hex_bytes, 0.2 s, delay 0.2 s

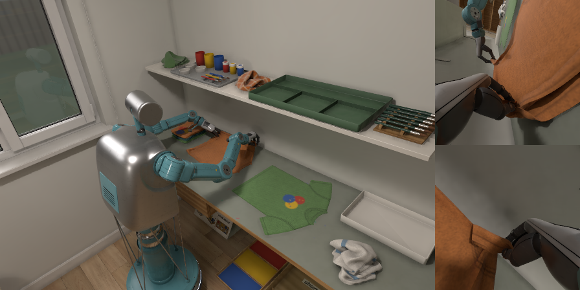R 145 999 1597, 30 90 31, 62 -43 65, 0, tips 13 46 121, 22 57 125, 3 57 124. L -96 1025 1803, 45 82 34, -75 15 64, 0, tips 16 -45 122, 22 -56 126, 2 -49 123. Base. Camera 1875, -5 52 85, 100 9 0

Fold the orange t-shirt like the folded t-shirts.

86D74473F7BE8117D4FFF8008008008008008008008008008148317C3804837832FFF800800800800800800800800800800800800
